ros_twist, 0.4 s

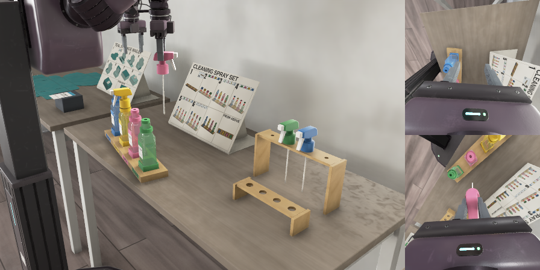R 370 -33 395, 0 0 -100, 69 72 0, 23. L 477 350 343, 0 0 -100, 98 -18 0, 58. Base. Camera -350 -1149 679, 57 72 -40, 78 -63 0

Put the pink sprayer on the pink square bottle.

right_twist: {linear: {x: -0.036, y: 0.111, z: 0.065}, angular: {x: 0.01, y: 0.00, z: 0.76}}
right_gripper: {position: 0.000}
left_twist: {linear: {x: 0.000, y: -0.001, z: 0.001}, angular: {x: 0.00, y: 0.00, z: 0.00}}
left_gripper: {position: 0.058}
cmd_vel: {linear: {x: 0.000, y: 0.000}, angular: {z: 0.000}}
